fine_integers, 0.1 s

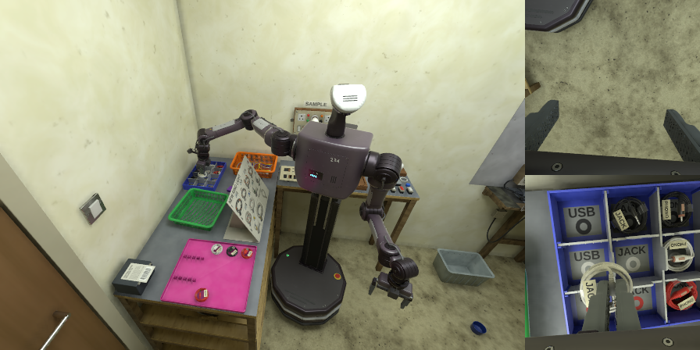R 39 -780 912, -5 -24 -97, -95 -30 12, 6. L 323 368 841, 0 0 -100, 0 100 0, 110. Base. Camera 991 143 1818, -72 -37 -59, -46 89 0
3894,-77960,91180,23630,-17022,1440,620,32302,36835,84055,6,-31399,10,11000,0,0,0

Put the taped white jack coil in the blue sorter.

125,-80968,90563,23455,-17107,1483,34,32298,36827,84092,2,-31397,4,11000,0,0,4
